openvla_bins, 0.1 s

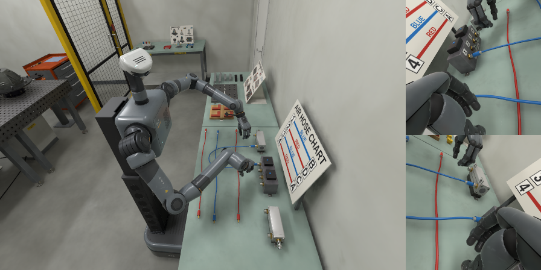R 239 215 1146, 8 76 64, 63 -54 56, 23, tips 17 27 123, 25 67 124, 6 66 124, -13 40 67. L 282 4 1396, 8 76 64, -46 -54 70, 24, tips 17 -26 124, 25 -67 125, 6 -67 125, -13 -40 66. Base. Camera 1012, -8 -76 -64

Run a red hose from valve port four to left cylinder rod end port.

123 141 116 130 143 141 60 128 128 128 128 128 128 128 128 128 128 128 128 128 123 137 127 113 116 68 128 128 128 128 128 128 128 126 128 128 128 128 128 128 128
